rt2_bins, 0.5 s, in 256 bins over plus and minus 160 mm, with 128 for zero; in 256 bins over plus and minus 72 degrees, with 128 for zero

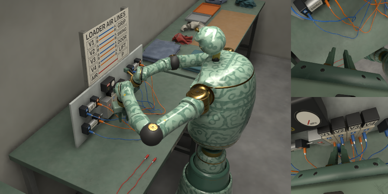R 550 79 176, 58 0 -82, 0 -100 0, 11. L 404 333 221, 14 -15 -98, -71 -71 1, 26. Base. Camera -256 1420 1234, 36 -74 -57, -89 -45 1

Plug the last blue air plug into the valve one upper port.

0 133 148 104 128 127 128 240 128 128 128 128 128 128 195 128 128 128
